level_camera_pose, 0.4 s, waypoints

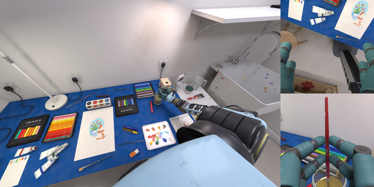R 167 570 530, -67 0 74, 74 0 67, 3, tips 19 -10 131, 19 9 131, -19 10 131, -19 -10 131. L -503 207 79, 0 100 0, 83 0 56, 112, tips 19 66 131, 19 -66 131, -19 -66 131, -19 66 131. Base. Head -34 49. Camera 732, 0 75 66, 100 0 0
R542642383433500574574500567003t500500500i500500500m500500500r500500500 L374552270500600500583500556112t500500500i500500500m500500500r500500500 B500500500 E500500

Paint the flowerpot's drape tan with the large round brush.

R541630383433500574574500567000t500503499i500495498m500496499r500505499
